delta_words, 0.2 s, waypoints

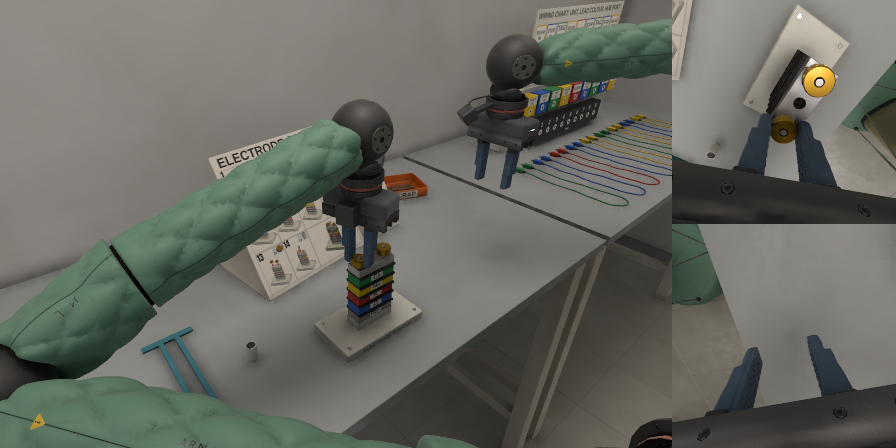R 295 341 749, 0 100 0, -61 0 79, 46. L 32 397 573, 0 100 0, 83 0 -56, 25. Camera 561, -1 51 86, 100 2 0

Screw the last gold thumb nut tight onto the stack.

R right 0 L up 1 tipaway 0 open 15
